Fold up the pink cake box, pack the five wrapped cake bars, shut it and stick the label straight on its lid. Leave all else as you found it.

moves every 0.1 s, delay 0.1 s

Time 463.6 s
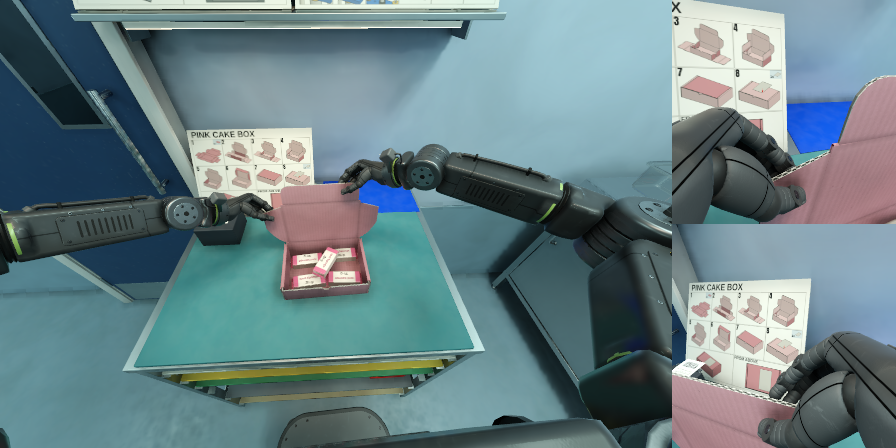C546 R509584368424564488482497598014t513525605i518551605m503552605r489551603l477554592e605558303 L461602361576565502504499400001t513468605i518453606m504454606r490456603l477452592e390545279 E495546

Rt500505500i500495500m500495500r500494499l500495500 Lt501485494i499510497m500503498r500503498l500505500
Rt500505500i500495500m500495500r500494500l500495500 Lt504471484i499518493m500507495r501505497
Rt499505500i500494500m500495500l500495500 Lt506463473i499523489m501511492r501507497
Rt499505500m500495500l500495500 Lt505464475r501506497
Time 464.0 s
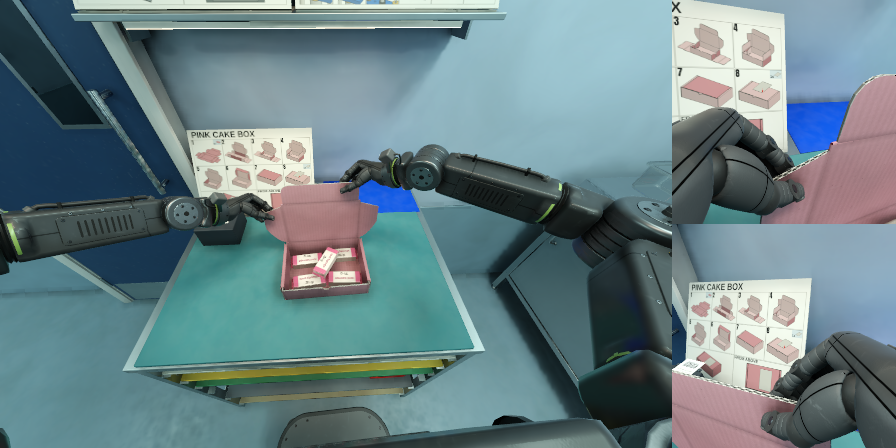C546 R508584368424564488482497598002t513531605i518546606m503546605r489543602l477548592e605558303 L461602361576565502504499400000t513465604i516454605m504455605r490457602l477458592e390545279 E495546

Rt500509497i499494498m500499499r500497500l500494500 Lt505464475i499523488m499512494l500502500
Rt503524488i499487493m500496496 Lm497511494
Rt506536477i498480488m501492494
Rt506537475i497477487m501491495r502494497
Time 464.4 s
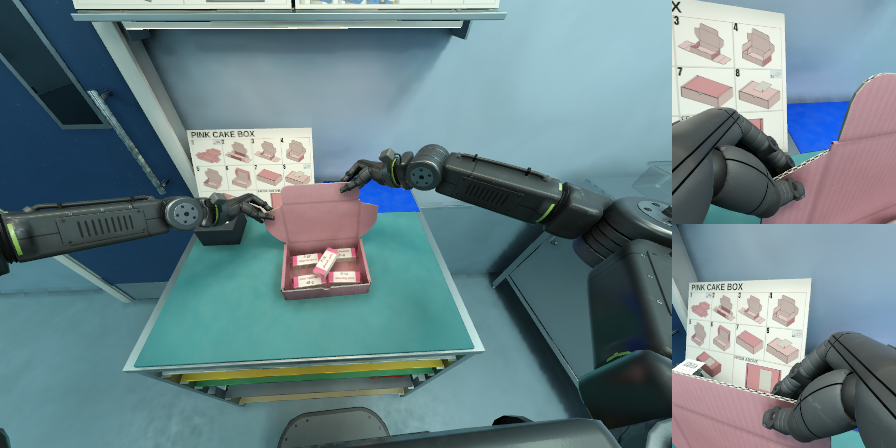C546 R509584368424564488482497598000t513534604i520545606m503544604r489542603l476542592e605558303 L461603361576564502504499400000t514465604i518456605m508456605r490458602l477459592e390545279 E495546

R500499498i496476487r502491496l500499500 L502498498
R499499497t505535477
Ri497475486m500490495r502492496
Rm500491496r502494497
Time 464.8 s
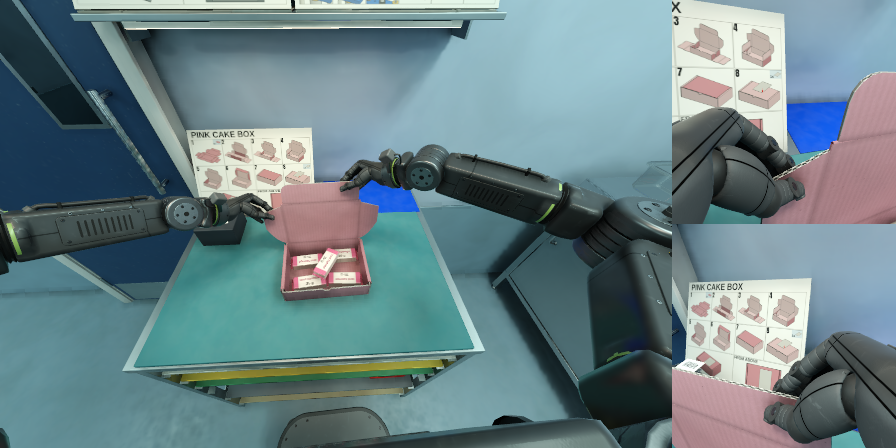C546 R508584367424564488482497598000t514535604i518545606m504543604r488540603l476541592e605558303 L461602360576565502504499400000t514465604i518455605m507456605r490458602l477460592e390545279 E495546

R499499498
hold
hold
R500501492516501501500
R500502484532501503500
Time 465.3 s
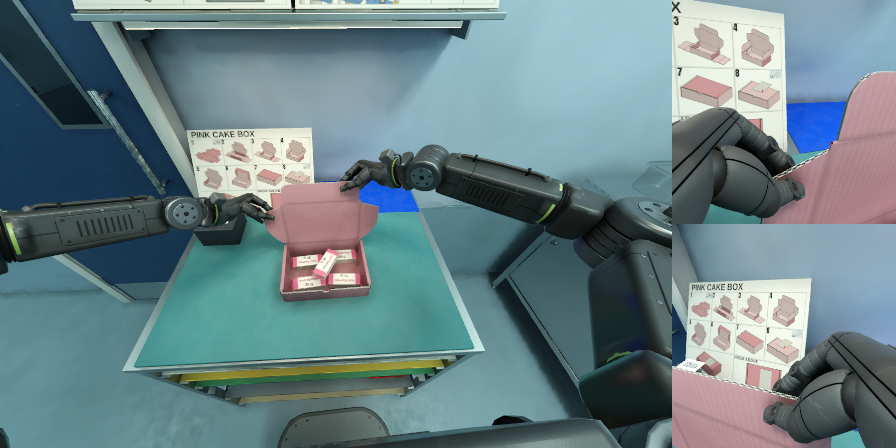C546 R509584367424565491483494598000t514535604i518545606m504543604r488540603l476541592e606558302 L461602360576565502504499400000t514465604i518455605m507456605r490458602l477460592e390545279 E495546

R500504477546500505500
R499505473553499506500
R499509473557499506500t502534477i497474485m500493496 Lm497512494
R500513475559499506500
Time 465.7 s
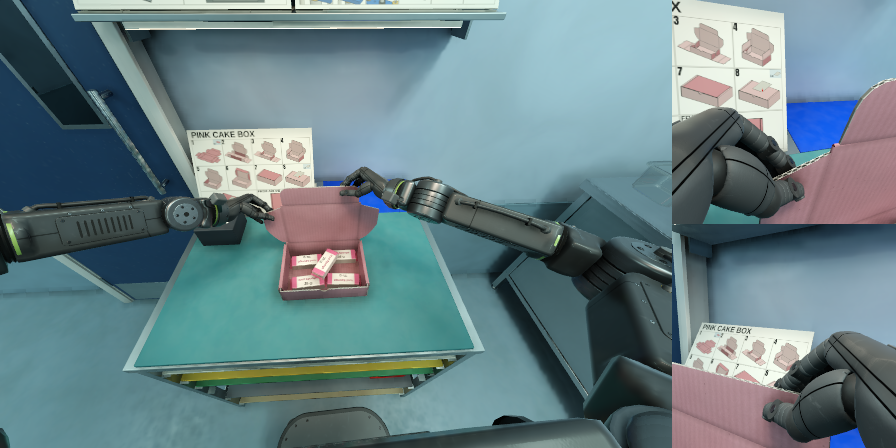C546 R508585362421556523484444582000t516536603i518547606m504542604r490536601l476541592e610579293 L461602360576565502504499400000t513465604i518456605m506456605r489457602l477460592e389545279 E495546

R501518479560500506500t503534476i498474486m500493495r501500500 L502498499500500499500
R503525483559502505500 Lm500510495
R504531488556503505500
R504535492553504505500t501532478r500498499
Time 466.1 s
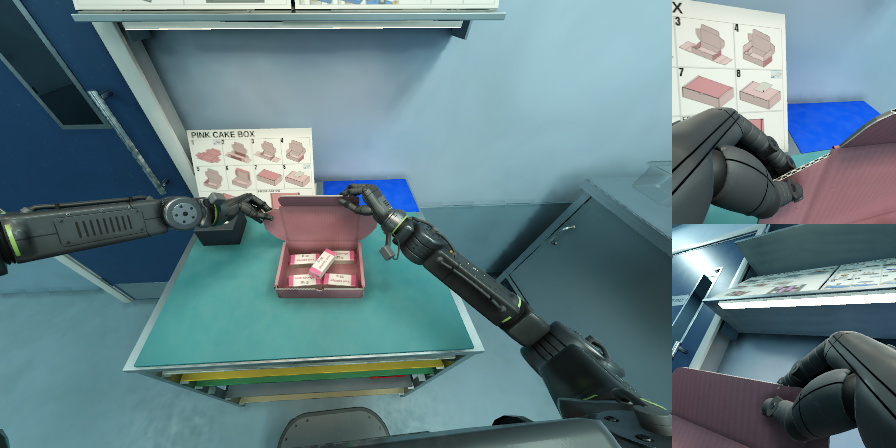C546 R509587357417527549488406531000t519539602i517548606m505542603r491536601l476541592e593613273 L460602361577564502504499400000t513465604i518456605m507456605r489457602l477460592e389546279 E495546

R503536496551503505500 Lt506463475i498522488m498512493
R501535499548503505500t500529480m499489495
R501527501535502504500 Li498523487m499511494
R501517501520501503500t500528481m500486493r503492495 Lm502506497r501504498
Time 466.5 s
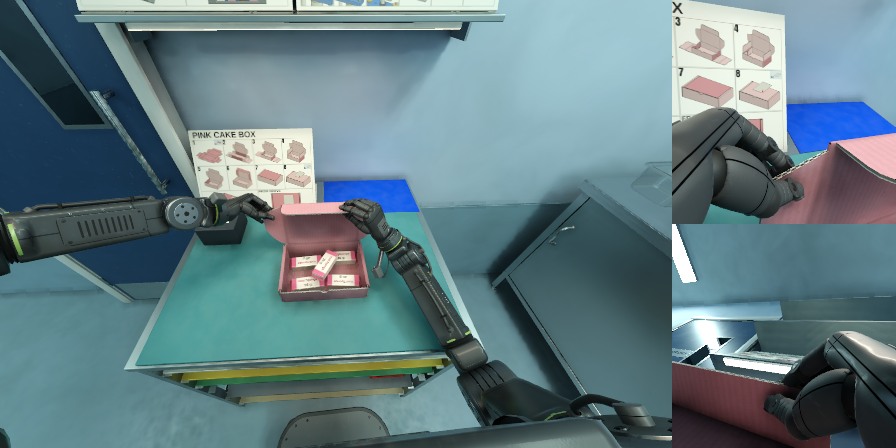C545 R509594357418497557493401484000t518540602i517549607m502546605r488542604l476541592e575624269 L461602361577564502504499400000t514465604i517455605m501457605r490459601l477460592e390546280 E495546

Rt502529480m503486492r504489494l501498499
hold
Ri498473486r504486492 Li498524486m501508496
hold
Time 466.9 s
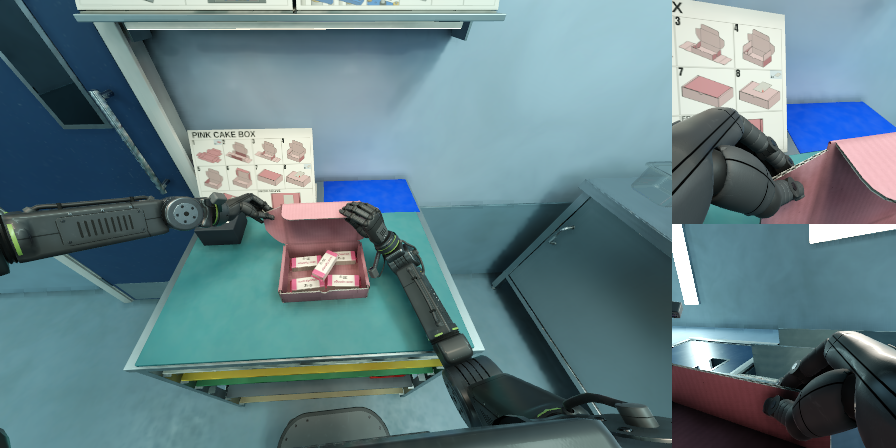C546 R510596357418488556495404472000t518539602i518548607m506546605r488542603l476541592e568624271 L461602361577564502504499400000t514465604i518455605m503457605r490459602l477460592e390546280 E495546

hold
R500505508 L503501506499500500500
R499506516e500494515 L503502512498500500500
R499507522e501491522 L502503517t504463475r500503499
R499508524497500500500i497474487r504486492l500499500 L502504518497500500500
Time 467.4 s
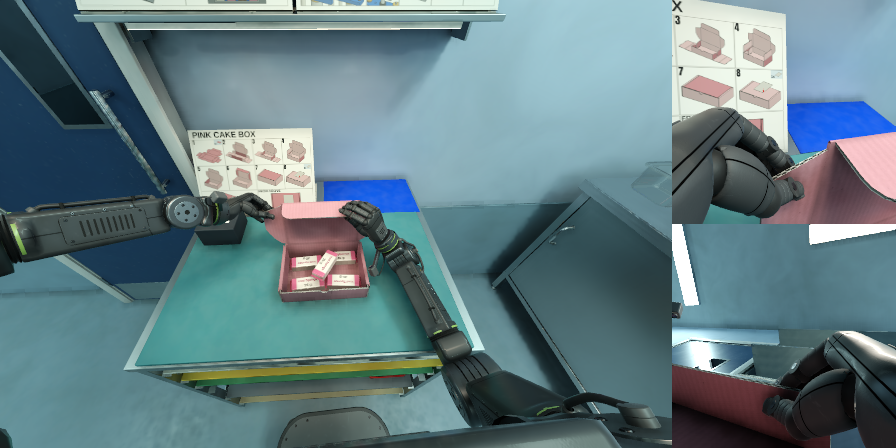C545 R509596360418488556495404472000t518539602i518548607m506546605r488542603l476541592e568623275 L461603363577564502504498400000t514465604i518455606m503457605r490459601l477460592e391548282 E495546

R499507518 L503503513
L503501507t504464476i498526485r501503499
Rm498485491r503487492
hold
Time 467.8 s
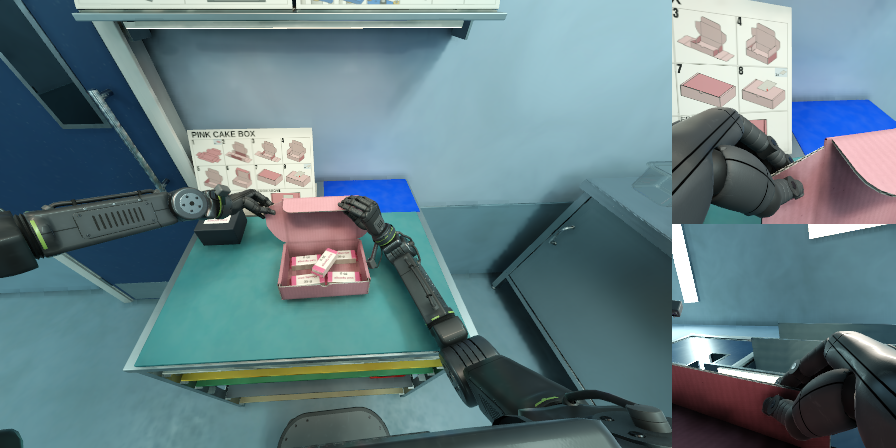C546 R509597365418489556495404473000t518539602i518548607m506545605r489541603l476540592e568621278 L460604367577564500504495400000t514464604i517454606m503457605r490459602l477460592e392550283 E495546

hold
R501499493495501499500 L504498495501501500500
R501495486492501499500 L504496490502501500500t503465477i498527484e498491496
R502494481l499501500 L504495486e497487495
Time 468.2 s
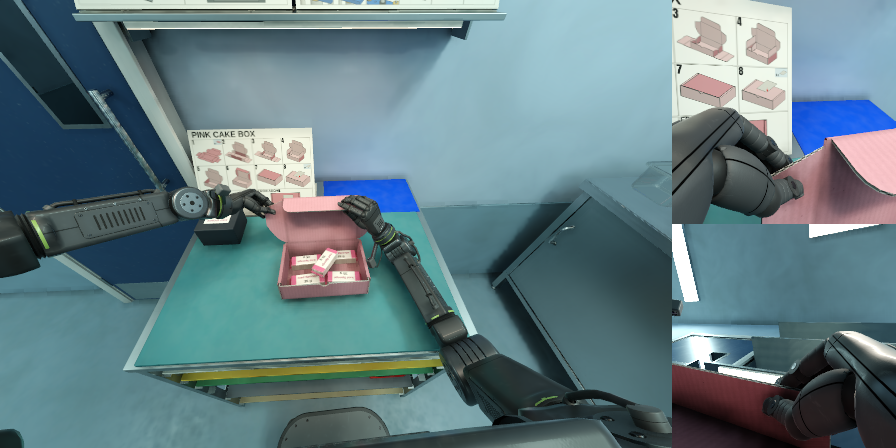C546 R509597365418490556494404474000t518539602i518548607m505545605r490541603l476540592e569621278 L460604367577564500504495400000t514464604i517454606m503457605r490459602l477460592e392550283 E495546

R502495480495500500500r502488492l501499500 L504495484502500500500e497487495
R502498482 L504496485502500500500e497489495
R501499484496500500500t500523486i498480491m499489494r501492496 L503497488502500500500e497492495
R499496488485501499500t500508496i499493498m500496498r501497499l499500500 L503498492e499495498
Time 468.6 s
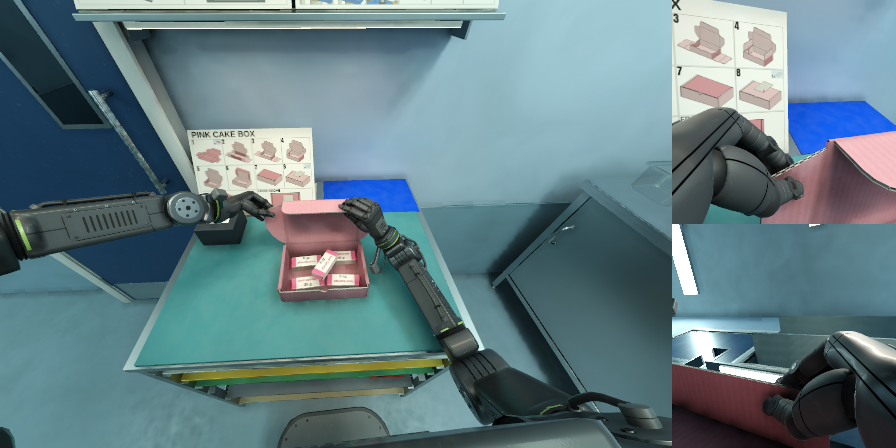C546 R509595359418493557494402479000t519539602i518548607m505545605r490540602l477540592e572623272 L461602363577564502504498400000t514464604i518454606m503456605r490458602l477460592e390546281 E495546

R498491491471502498500t500499500i501500500m501501500r500501500l499502500 Le499498498
R501483494457501497500t500499500i501501500r501501500l499503500
R506477494450501497500t500499500i500502500m501502500r500501499l500503500
R519472490453501497500t500498500m501502500r500502500l500503500
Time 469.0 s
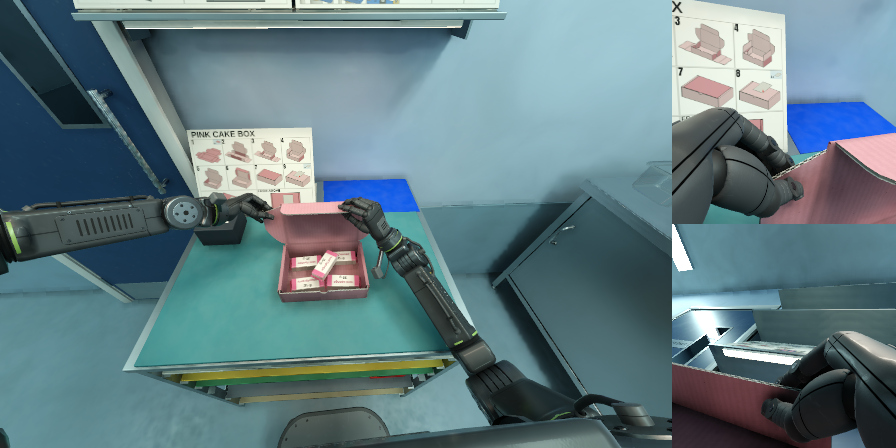C546 R509591356418514556490401510000t518537603i519550607m504547605r489543603l476542592e587619268 L461602361577564502504499400000t513465604i518455605m503456605r490458602l477460592e390545279 E495546

R530471486460501498500t499494500i500506499m501506500r501507500l500507500
R528478487473501498500t497486501i500510498m500511500r500515500l500517500
R518487491485501499500t496482501i500513498m499514500r500517500l500520500
Rt496485501r500512500
